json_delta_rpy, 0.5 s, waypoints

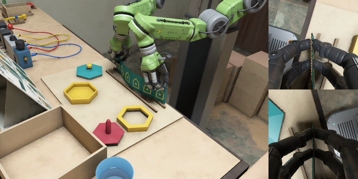R 396 -111 91, -17 -34 -93, -96 26 8, 0, tips 18 -5 146, 18 6 146, -18 6 146, -18 -6 146. L 395 169 90, -17 36 -92, 96 27 -7, 0, tips 19 3 145, 18 -8 146, -18 -7 145, -18 4 145. Base. Camera 986 700 634, -53 -61 -58, -78 62 7

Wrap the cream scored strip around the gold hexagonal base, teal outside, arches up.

{"right": {"position": {"x": -1.4, "y": -1.3, "z": 6.2}, "rotation": {"roll": 0.0, "pitch": 0.1, "yaw": -5.5}, "thumb": {"thumb_x": 0.0, "thumb_y": 27.2, "thumb_z": -19.1}, "index": {"index_x": 0.0, "index_y": -39.4, "index_z": -30.5}, "middle": {"middle_x": 0.0, "middle_y": -39.1, "middle_z": -31.1}, "ring": {"ring_x": 0.0, "ring_y": 39.3, "ring_z": -30.4}}, "left": {"position": {"x": -0.1, "y": -1.2, "z": 6.1}, "rotation": {"roll": -0.6, "pitch": -0.4, "yaw": 6.0}, "thumb": {"thumb_x": -0.1, "thumb_y": -27.4, "thumb_z": -18.6}, "index": {"index_x": 0.0, "index_y": 41.2, "index_z": -31.4}, "middle": {"middle_x": 0.0, "middle_y": 39.1, "middle_z": -30.0}, "ring": {"ring_x": 0.0, "ring_y": -38.0, "ring_z": -29.0}}, "base": {"forward": -0.1, "left": 0.1, "turn_left": 0.0}}
